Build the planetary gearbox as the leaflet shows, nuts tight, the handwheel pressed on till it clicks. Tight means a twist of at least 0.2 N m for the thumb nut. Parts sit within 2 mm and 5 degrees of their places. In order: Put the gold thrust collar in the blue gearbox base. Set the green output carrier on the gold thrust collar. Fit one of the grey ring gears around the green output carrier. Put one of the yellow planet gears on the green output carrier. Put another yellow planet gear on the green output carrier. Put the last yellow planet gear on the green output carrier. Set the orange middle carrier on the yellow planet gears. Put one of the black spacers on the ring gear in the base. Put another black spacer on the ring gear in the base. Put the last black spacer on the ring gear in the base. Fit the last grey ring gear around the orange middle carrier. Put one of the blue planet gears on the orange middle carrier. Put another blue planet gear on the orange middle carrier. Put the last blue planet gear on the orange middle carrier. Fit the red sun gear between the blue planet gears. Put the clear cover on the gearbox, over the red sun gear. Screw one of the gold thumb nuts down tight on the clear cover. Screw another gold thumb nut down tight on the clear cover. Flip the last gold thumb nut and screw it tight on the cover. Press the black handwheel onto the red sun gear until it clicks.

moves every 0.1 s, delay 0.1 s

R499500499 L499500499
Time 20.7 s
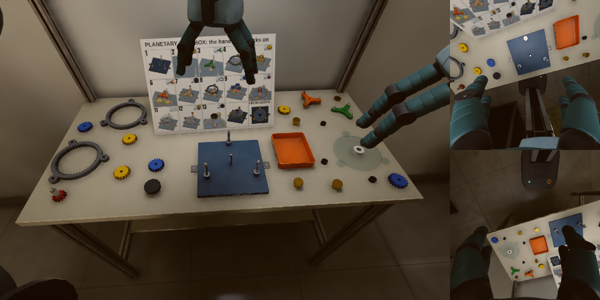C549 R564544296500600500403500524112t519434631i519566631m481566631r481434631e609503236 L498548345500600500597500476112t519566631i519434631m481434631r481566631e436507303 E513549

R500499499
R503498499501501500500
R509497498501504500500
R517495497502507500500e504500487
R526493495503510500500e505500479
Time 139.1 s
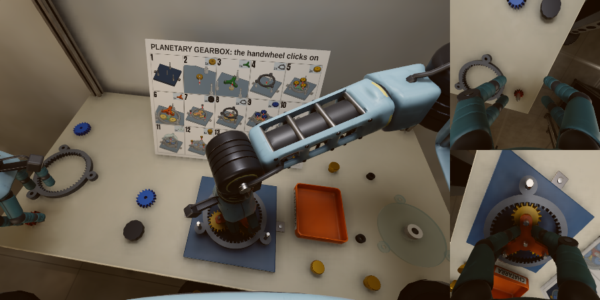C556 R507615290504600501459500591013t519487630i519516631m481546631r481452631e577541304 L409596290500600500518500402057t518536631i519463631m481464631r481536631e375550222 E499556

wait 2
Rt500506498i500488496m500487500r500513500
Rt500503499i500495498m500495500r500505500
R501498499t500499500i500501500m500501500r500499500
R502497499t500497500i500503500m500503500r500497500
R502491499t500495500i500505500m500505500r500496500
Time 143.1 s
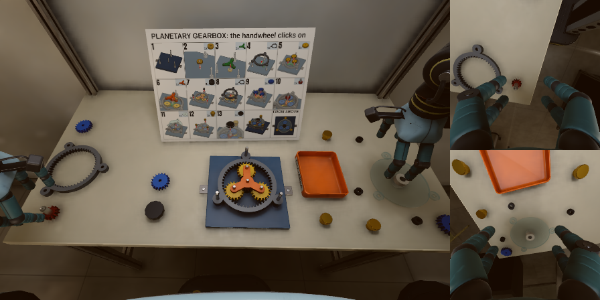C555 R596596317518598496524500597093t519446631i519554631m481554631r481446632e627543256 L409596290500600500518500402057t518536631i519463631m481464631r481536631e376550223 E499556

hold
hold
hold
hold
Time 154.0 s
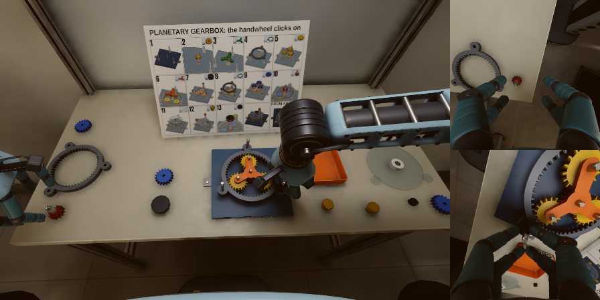C556 R539613308516598510448500585014t518485631i519515631m481508629r481492629e604542290 L409596290500600500518500402057t518536631i519463631m481464631r481536631e375550222 E499556

hold
hold
hold
Ri500497499
R500499499t500501500i500499500
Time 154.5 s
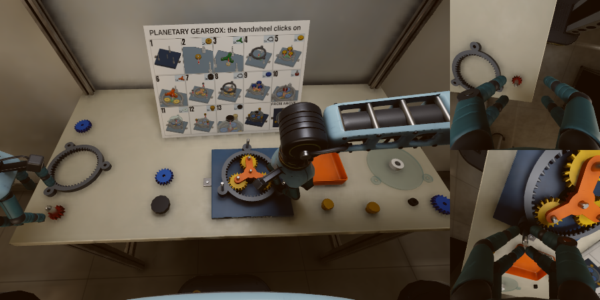C556 R539615308516598510448500585014t518485631i519515631m481508629r481492629e604543290 L409596290500600500518500402057t518536631i519463631m481464631r481536631e375550222 E499556

Rt500499500i500501500m500501500r500499500
R500497499t500496500i500503500m500504500r500496500
R501491499t500494500i500505500m500506500r500494500
R502483499t500492500i500507500m500511501r500489501
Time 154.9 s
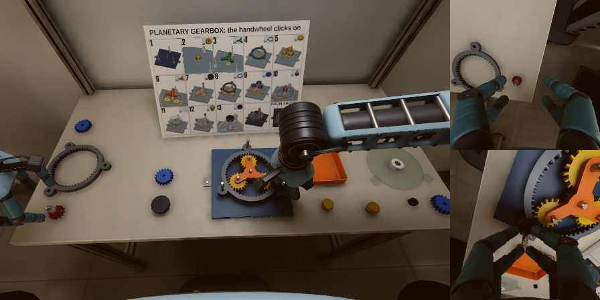C556 R539614308516598510448500585020t518481631i519518631m481511629r481489629e604542290 L409596290500600500518500402057t518536631i519463631m481464631r481536631e375550222 E499556

R504468498t500496500i500505500m500511502r500489502
R510457497500502500500
R528461495499513501500m500505501r500495501
R547475493499527502500
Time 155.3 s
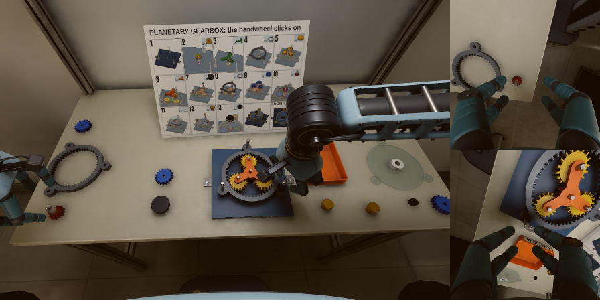C556 R541604308516598510449499586029t518477631i519523631m481520631r481480631e606539288 L409596290500600500518500402057t518536631i519463631m481464631r481536631e375550222 E499556

R561489491498541503500m500502500
R566497490498549504500r500499500
R567500490499553504500
R566502490500554504500
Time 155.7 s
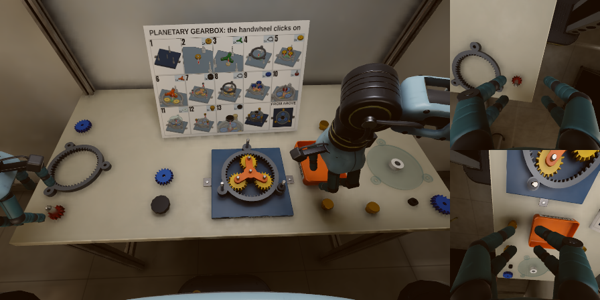C556 R559600305514599502489500599029t518477631i519523631m481522631r481478631e618540273 L409596290500600500518500402057t518536631i519463631m481464631r481536631e375550222 E499556

R566503489500555504500
R566504489501555504500
R567505489502556504500
R567505489503556503500e505514436
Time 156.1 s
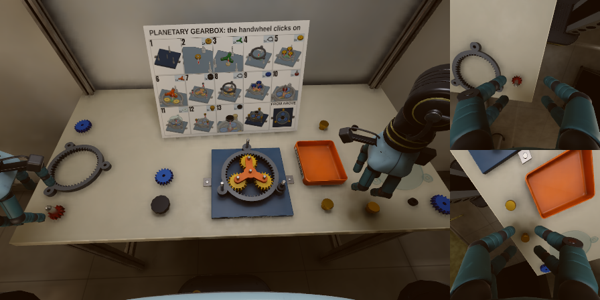C556 R580601302507600496548500588029t518477631i519523631m481523631r481478631e627544251 L409596290500600500518500402057t518536631i519463631m481464631r481536631e375550222 E499556

R567506489503556502500e501514440
R566507488503555502500e497514447
R564508489504554501500e495512452
R562509489504551501500e493510460
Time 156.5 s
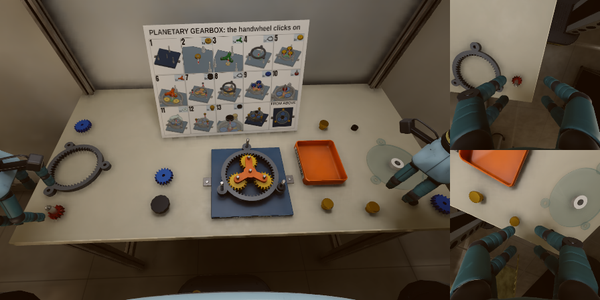C556 R600602299501600497590501544029t518477631i519523631m481523631r481478631e628549232 L409596290500600500518500402057t518536631i519463631m481464631r481536631e375550222 E499556

R557511489503539500500e493509469
R550513491502524499500
R534516493501511499500
R519515496
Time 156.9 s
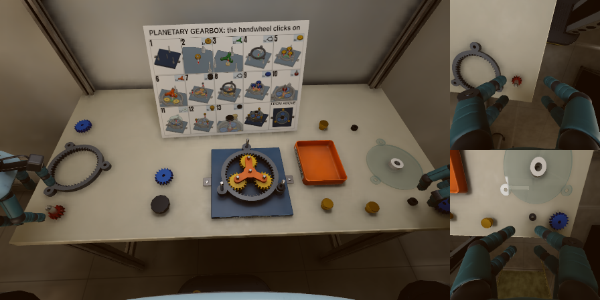C555 R618606296499600500600501505029t518477631i519523631m481523631r481478631e626552221 L409596290500600500518500402057t518536631i519463631m481464631r481536631e375550222 E499556

R507511498
hold
R500502499
hold
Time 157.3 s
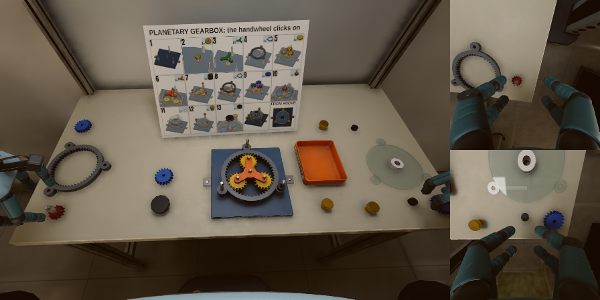C556 R621610295500600500600500503029t518477631i519523631m481523631r481478631e626552219 L409596290500600500518500402057t518536631i519463631m481464631r481536631e375550222 E499556

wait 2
R500505500
R499512501
R499524501
R499533501
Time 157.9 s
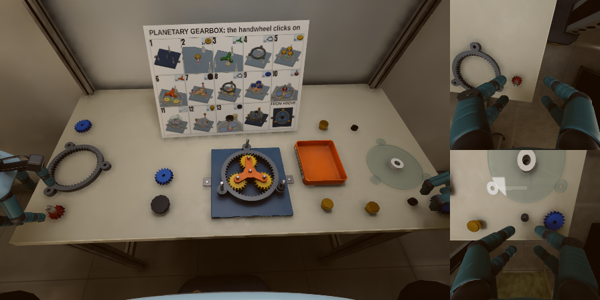C555 R621611296500600500600500503029t518477631i519523631m481523631r481478631e626552219 L409596290500600500518500402057t518536631i519463631m481464631r481536631e375550222 E499556

R500537500
R500534500
R500526499
R500518499e500503503
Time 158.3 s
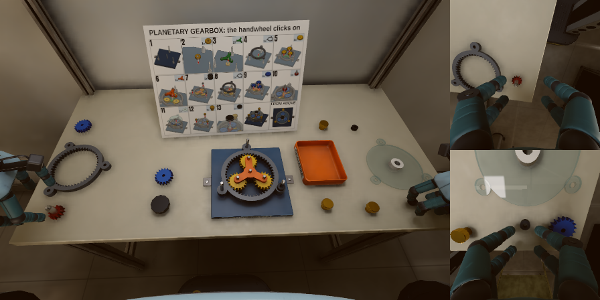C556 R621622296500600500600500503029t518477631i519523631m481523631r481478631e627551222 L409596290500600500518500402057t518536631i519463631m481464631r481536631e375550222 E499556

R500510499
R500505500
R499502499
hold
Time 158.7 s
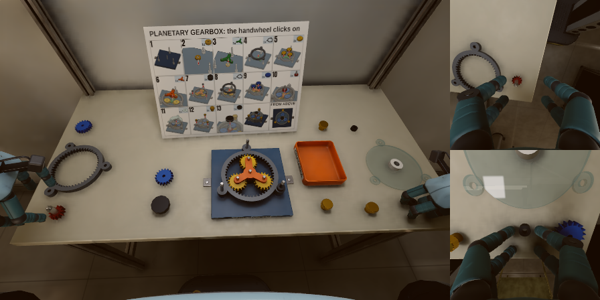C555 R621627296500600500600500503029t518477631i519523631m481523631r481478631e627552223 L409597290500600500518500402057t518536631i519463631m481464631r481536631e375550222 E499556

R500502499
Rr500499500
Ri500499500
hold
Rt500505500i500495500m500496500r500504500
hold
Rt500505500i500495500
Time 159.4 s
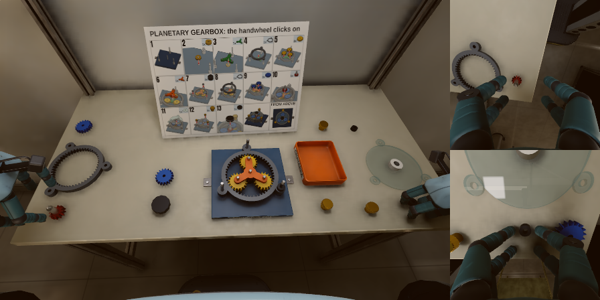C555 R621627296500600500600500503027t518479631i519522631m481521631r481479631e627552223 L409597290500600500518500402057t518536631i519463631m481464631r481536631e375550222 E499556

Rt500505500i500495500m500496500r500504500
Rt500505500i500495500m500496500r500504500
Rt500505500i500495500m500496500r500504500
Rt500505500i500495500m500496500r500504500
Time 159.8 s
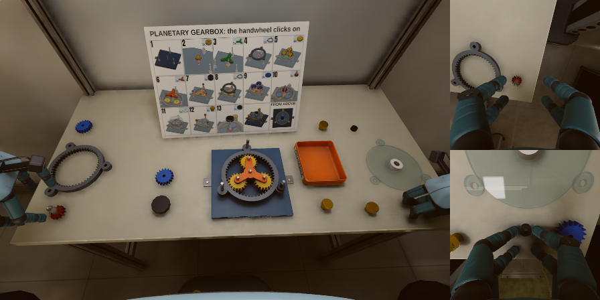C555 R621627296500600501600500503017t518485631i519518631m481517631r481484631e627552223 L409597290500600500518500402057t518536631i519463631m481464631r481536631e375550222 E499556

Rt500501500i500499500m500496501r500504501
Rm500496500r500504500
Rt500502499i500498499m500498500r500502500
Rt500505498i500493498m500496498r500504498
Rt500509497i500488496m500492497r500508497
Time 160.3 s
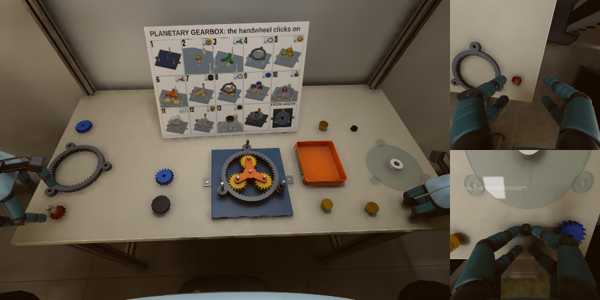C555 R621627296500600500600500503016t518486631i519518631m481513631r481488631e627552223 L409597290500600500518500402057t518536631i519463631m481464631r481536631e375550222 E499556

Rt500509497i500486495m500491496r500509496
hold
hold
R500500499
R500497499
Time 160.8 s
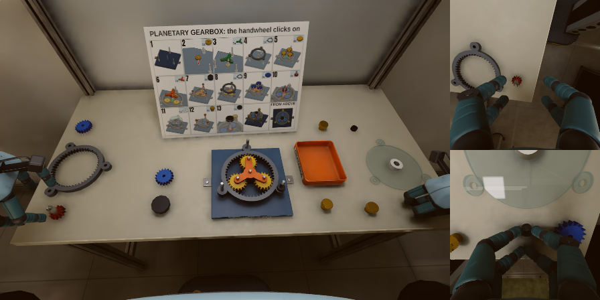C555 R621627296500600501600500503013t518488631i519517631m481507628r481494628e627552223 L409597290500600500518500402057t518536631i519463631m481464631r481536631e375550222 E499556

R499491499
R497483499
R483473500500498500500
R467466501500495500500
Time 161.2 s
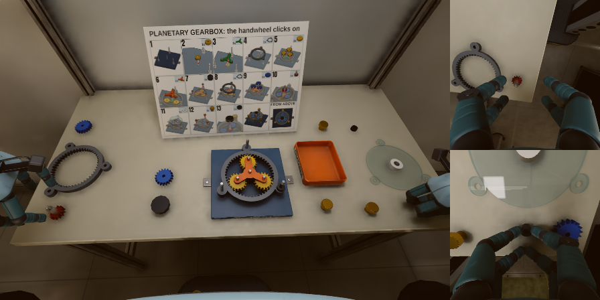C556 R620624296500600500600500503012t518488631i519517631m481507628r481494628e626552222 L409597290500600500518500402057t518536631i519463631m481464631r481536631e375550222 E499556

R448465503500489500500
R435469503499483500500e504499520
R427475504499479500500
R423479503499478500500
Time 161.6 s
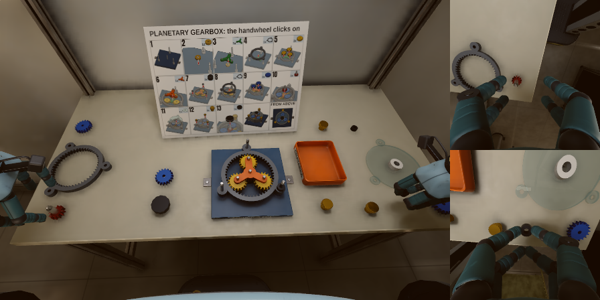C555 R604613297501600500599499515012t518488631i519517631m481507628r481494628e627551224 L409597290500600500518500402057t518536631i519463631m481464631r481536631e375550222 E499556

R422482504500477500500
R421484503500477501500
R420486503500477501500
R420487503500477501500
